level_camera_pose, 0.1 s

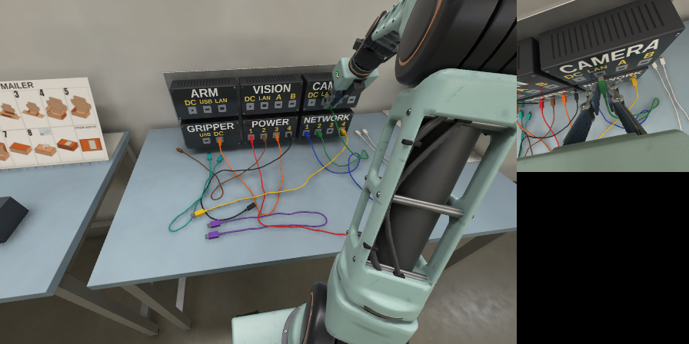R 247 342 676, -8 83 56, 99 0 14, 15. Base. Head -8 45. Camera 558, 0 71 71, 100 0 0
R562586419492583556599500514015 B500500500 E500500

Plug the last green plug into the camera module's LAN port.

R561586421492582556599500514000 E500501
